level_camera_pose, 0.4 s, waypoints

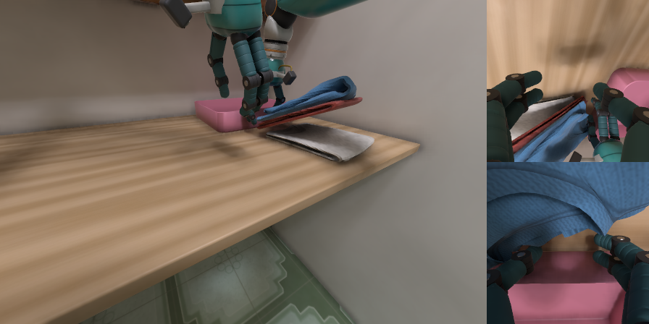R 57 110 493, -10 99 14, -83 -1 -55, 59, tips 0 -38 145, 12 38 147, -12 37 147. L -12 35 305, 3 95 32, -60 -24 76, 59, tips 0 38 146, 12 -37 147, -12 -37 147. Base. Head 2 28. Camera 953, 0 47 88, 100 0 0
R514528373490599514417499445059t500500500i500500500m500500500 L497509326503595532440476576059t500500500i500500500m500500500 B500500500 E500500

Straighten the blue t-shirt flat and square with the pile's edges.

R514527373489599513416499445060t500499501 Lt500501500m500499500
